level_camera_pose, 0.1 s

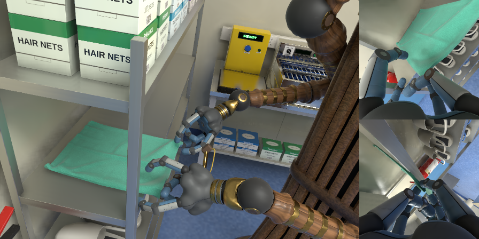R 67 603 804, -77 41 -49, 53 0 -85, 1, tips 0 34 122, 12 -1 179, 0 54 179, -5 0 173. L 6 594 578, -81 41 43, 47 0 89, 18, tips 0 -34 122, 52 0 179, 0 -72 179, -15 0 179. Camera 1571, 6 54 84, 99 -12 0
R517651451423541451553500415001t500500500i500500500m500500500r500500500 L501648395419541543547500589018t500500500i500500500m500500500r500500500

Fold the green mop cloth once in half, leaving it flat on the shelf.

R517650453423541451553500415001i484500491r505499497 Lt500499500
